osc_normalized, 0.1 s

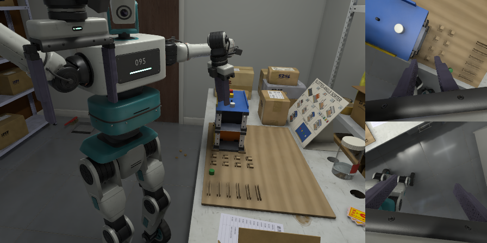R 371 -348 488, 0 0 -100, 0 -100 0, 128. L 323 302 299, 8 19 -98, 90 -43 -1, 38. Base. Camera 833 -583 684, -58 69 -44, 77 64 1

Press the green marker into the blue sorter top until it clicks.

[0.000, 0.000, 0.000, 0.000, 0.000, 0.000, -1.00, 0.048, -0.131, -0.072, -0.042, 0.027, -0.075, 0.40, 0.000, 0.000, 0.000]
